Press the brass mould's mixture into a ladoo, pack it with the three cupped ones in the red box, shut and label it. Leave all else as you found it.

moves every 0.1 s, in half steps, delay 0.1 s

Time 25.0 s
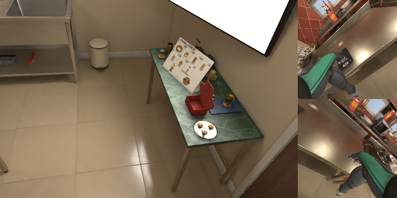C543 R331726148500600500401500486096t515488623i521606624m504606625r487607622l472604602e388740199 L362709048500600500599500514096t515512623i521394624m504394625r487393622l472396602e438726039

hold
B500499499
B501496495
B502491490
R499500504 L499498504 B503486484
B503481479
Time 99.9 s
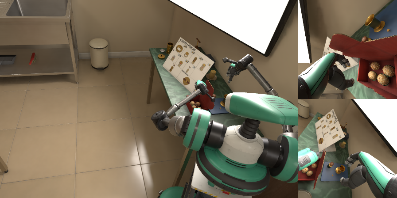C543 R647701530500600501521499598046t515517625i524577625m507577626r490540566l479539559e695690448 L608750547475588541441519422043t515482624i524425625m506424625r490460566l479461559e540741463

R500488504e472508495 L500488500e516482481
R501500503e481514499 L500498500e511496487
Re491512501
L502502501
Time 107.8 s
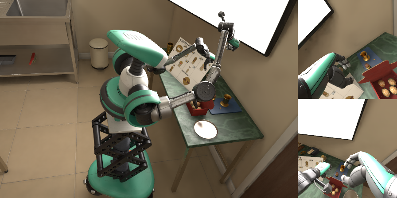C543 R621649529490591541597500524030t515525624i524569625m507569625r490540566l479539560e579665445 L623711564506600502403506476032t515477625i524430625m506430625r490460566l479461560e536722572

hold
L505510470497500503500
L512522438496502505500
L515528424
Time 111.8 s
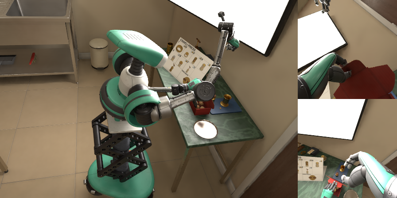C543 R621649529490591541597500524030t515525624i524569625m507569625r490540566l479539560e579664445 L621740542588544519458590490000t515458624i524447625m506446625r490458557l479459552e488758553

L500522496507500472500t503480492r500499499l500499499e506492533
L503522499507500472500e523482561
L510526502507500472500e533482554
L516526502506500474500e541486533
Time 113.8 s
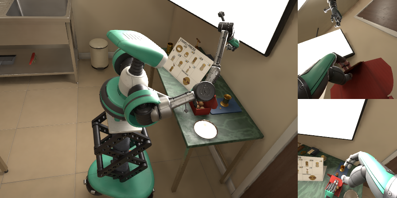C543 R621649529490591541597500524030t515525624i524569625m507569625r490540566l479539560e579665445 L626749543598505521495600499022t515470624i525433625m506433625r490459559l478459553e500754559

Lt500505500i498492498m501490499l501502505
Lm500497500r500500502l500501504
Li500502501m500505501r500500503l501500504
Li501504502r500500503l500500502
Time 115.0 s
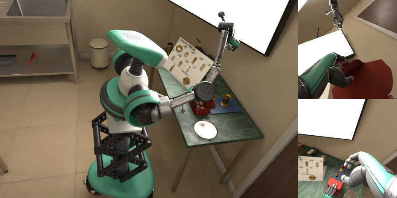C543 R621650529490591541597500524030t515525624i524569625m507569625r490540566l479539560e579665445 L617748541597506521494600499029t515475624i524432625m507432626r490460567l478461559e491755561

R506552479e520532454 L469466514483494538500i500499500m500499500e424514468
R512578470499500502500e525554443 L483464517480494546500
R514592465499498504500e523566447 L488468515482492540500
R515596467e517570451 L494468515484490535500e486514428
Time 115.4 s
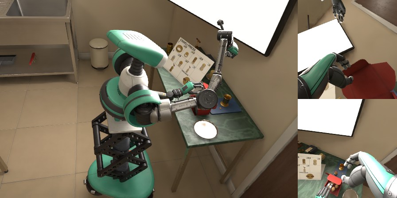C543 R623664524489591540597501524030t515525624i524569625m507569625r490540566l479539560e584674435 L612742543591536523467593485030t515475624i524431625m507431626r490460567l478461559e479759549

R517590472500498504500e511564455 L497468518485490533500e510500476
R516592476e507566462 L498474521482488534500e529496518
R518602477499498504500e501574464 L499474523478486541500
R518606477 L503470525471486547500
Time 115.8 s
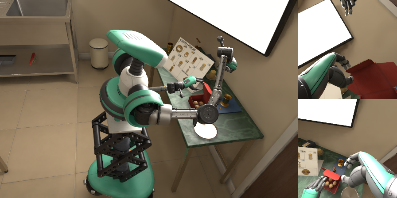C543 R626684518487591540597503526030t515525624i524569625m507569625r490540566l479539560e585689426 L611737548577560524448579469030t515475624i524431625m507431626r490460567l478461559e484759549

R518606475499500502500 L506470528464490553500e596486523
R518606475 L510474534460496553500e606478525
R520608478500502500500 L514478546459504550500e604470526
R516608481501502498500 L518486557456514545500
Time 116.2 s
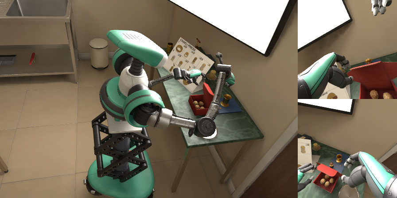C543 R630703514486591540597504526030t515525624i524569625m507569625r490540566l479539560e584699420 L612733553553585509428550452030t515475624i524431625m507431626r490460567l478461559e499756553

R515606484499504497500 L525500562457526537500
R514598486500504496500 L529510563462534530500
R512592492501504496500 L529522563470538522500
R508584497501504496500e485532483 L526528560474538518500
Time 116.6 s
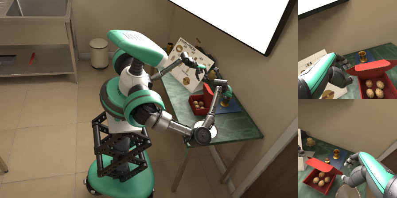C543 R633725511489591540597501523030t515525624i524569625m507569625r490540566l479539560e580710413 L616734565527593476410516459030t515475624i524431625m507431626r490460567l478461559e515748559

R506574502 L525530551478534517500
R504558506 L521526539483526515500
R502532505 L512516520
hold
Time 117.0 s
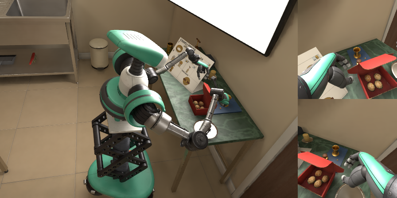C543 R635740511491591541598500522030t515524624i524569625m507569625r490540566l479539560e577717411 L621740574509591458402500479030t515475624i524431625m507431626r490460567l478461559e524739567

R498498499
L498498499500500500500
hold
hold
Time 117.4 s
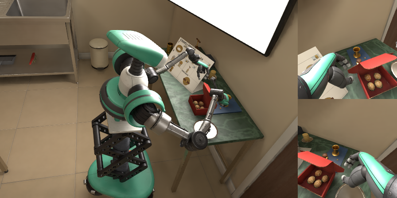C543 R634740511491591541598500522030t515524624i524569625m507569625r490540566l479539560e577717411 L620740574509591458402500479030t515475624i524431625m507431626r490460567l478461559e524739567

hold
R518508514500502500500 L525508503506500500500
R533520526500504500500 L545518505512502503500
R525536529 L540534496
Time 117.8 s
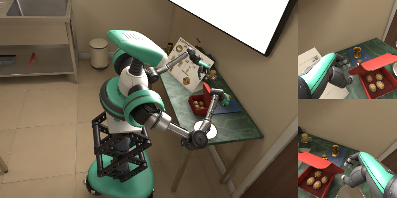C543 R637741513491591541598500521030t515524624i524569625m507569625r490540566l479539560e578717413 L623741574508592461402500479030t515475624i524431625m507431626r490460567l478461559e525739567

R508546524 L520546487
R496546520 L505550481
R493540519t500502500i500498500m500498500 L501542481t500497500i500503500m500503500
R496524511t500505500i500495500m500496500 L501528487t500495500i500505500m500506500
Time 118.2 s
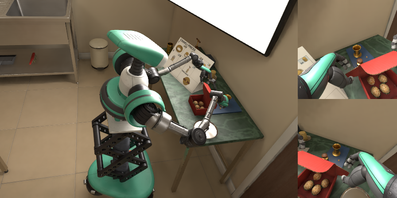C543 R638751519491591541598500520029t515525624i524569625m507568625r490540566l479539560e577721420 L628751571507593463402500480028t515475624i524431625m507431626r490460567l478461559e526739564

Rm500496500 Lt500495500i500505500
Rt500504500i500495500m500495500 Lt500495500i500505500m500506500
R500500500t500503500i500495500m500495500 Lt500496500i500505500m500506500
Rt500503500i500495500m500495500 Lt500496500i500505500m500506500
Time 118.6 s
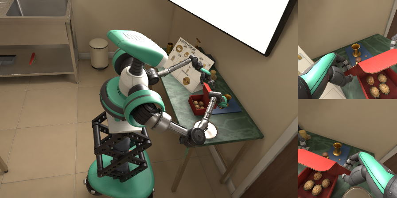C543 R638752519491591541598500520017t515530624i524562625m507562625r490540566l479539560e577721420 L628752571507593463402500480015t515468624i524438626m507439626r490460567l478461559e525740564

Rt500503500i500495500m500495500 Lt500496500i500506500m500506500
Rt500504500i500495500m500495500 Lt500496500i500506500m500506500
Rt500504500i500495500m500495500 Lt500495500i500506500m500506500
Rt500504500i500495500m500495500 Lt500495500i500506500m500505499
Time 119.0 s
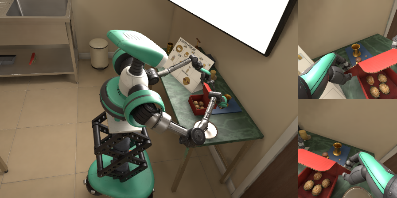C543 R638752519491591541598500520007t515534624i524556626m507556625r490540566l479539560e577721420 L628752571507593463402500480003t515464624i524445626m507447626r490460567l478461559e525740564

Rt500504500i500494500m500495500 Lt500495500
Rt500504500m500496500 Lt500496499i499503499m499503499r500500499
Rt500504500 Lt501488495i498505497m499507496r500500497l501500499
Rt500504499i499497499m499498499 Lt502481492i497508496m499510495l501500497
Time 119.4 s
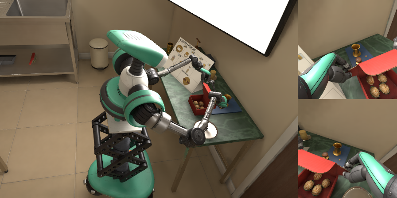C543 R638752519491591541598500520000t515537625i524552626m507552626r490540566l479539560e577721420 L628752571507593463402500480000t515462625i524448625m506448626r490460565l479461559e525740564

Rt501512495i498493497m499494496r500500498l500500498 Lt502479491i497509496m499511494r500500497
Rt502519492i497489496m499491495r500500497 Li498509496r500500497l501500497
R498500499498502499500t502520491i497489495m499491495r500500497l501500497 L497498501502498501500m498511494r500500497
R494498498501512498500t502520492m499490495r500500497 L494498500500488500500r500500497l500500498
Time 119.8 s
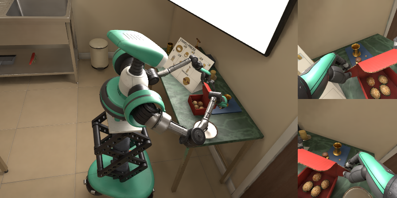C543 R638752519492591541598500519000t515539624i524551626m506551625r490540563l479539557e577721420 L628753571507593464402500479000t515461624i524449625m506449625r490460561l479461555e525740564

R490500498500524500500i496489495r500500497l501501497 L490498498500476500500r500500497l500500498
R484500498500540500500r500500497e497506512 L487500495500462500500
R480500501500552500500r500500497l500500498 L483500493500448500500r500499497l500499498
R478500502501560498500r500501497l500500498 L480500490499438497500e470532473
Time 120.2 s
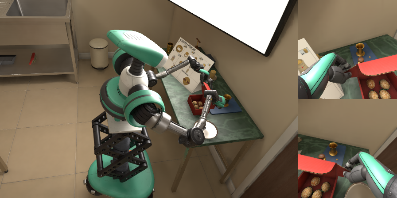C543 R636752519503591542600500493000t515539624i523550625m506551625r490540560l479540554e576723422 L626752570517593467411500455000t514461624i524449625m504449625r490460558l479461553e521745560

R476500506501564498500 L479500487498436495500e468526483
R475500509504566495500 L481500484493436491500e467522491
R474502511509564493500i498490496r499501498l500501499 L481502482488438487500r499499499l500499499e472520485
R475502514519558497500 L485504479482442486500e478516485
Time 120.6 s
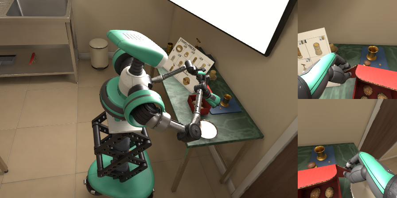C543 R632752520522589539589498454000t514539624i523550625m506551625r490541558l479540553e575725430 L622752568534590474436502423000t514461624i524449625m504449625r490459557l479460552e515749558

R481502514526552500500 L487502478475448486500e485510490
R485502516528542500500r500501499l500501499 L491502479471458486500r500498499l500499500e487508495
R485504516529534498500 L491504479471466486500e486508499
R487504516532528495500 L493504480472472483500e482508497
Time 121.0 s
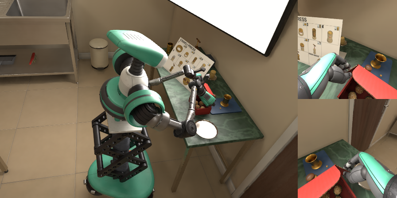C543 R629752523539580545566509425000t515539624i524550626m506551625r490542556l478542551e570730441 L620753564554580474469490405000t515461624i524448625m504450624r490457556l478458551e511752555

R487504516533526494500 L493504480473476481500e477512487
R485506516533522494500 L495506481472480483500e479512487
R486506514530518495500 L495506481474482485500e481508495
R488508515526512495500 L495508481478486485500e480508496
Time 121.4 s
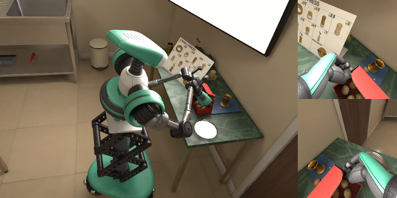C543 R627753525550569552554522419000t515537624i524551626m506550625r490542556l478542551e567734442 L619753561567569471482478404000t515462624i524448625m504449624r490457556l478458551e507754554

R488508515522508494500m499492496r500501500 L494506483482490484500t501478491i497510496m502510496e477508499
R485510511517504490500 L491510484487496484500e468510498
R481510510514502486500 L491510486492500482500e461510495
R477512508511498483500 L486512486495504479500
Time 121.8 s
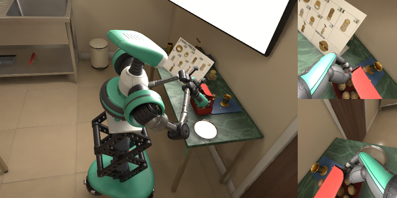C543 R625754525559559556549530418000t515538624i524551626m505552625r490543556l478542551e564737441 L618755560576559472487470405000t516462624i524447625m508446626r490457556l478458551e502756553

R476516508507496481500 L484514485500504478500
R476518508506494479500 L482518486501504477500
R477520508507494477500 L482522486503506475500
R478522506505492476500 L484524487505506476500
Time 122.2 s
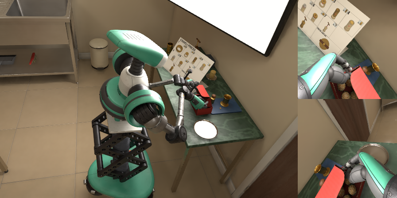C543 R622757525567547557552525418000t515538624i524552626m505552625r490543556l478542551e561741438 L614757559584547473484474405000t516462624i524448625m508446627r490457556l478458551e492758551

R481522505501492477500 L485524488507508477500
R484522502494490476500 L487522490513508477500
R487522501488490476500 L487522495518508481500
R487520499485490479500e487512490 L491518496521508485500t499479491m497514493
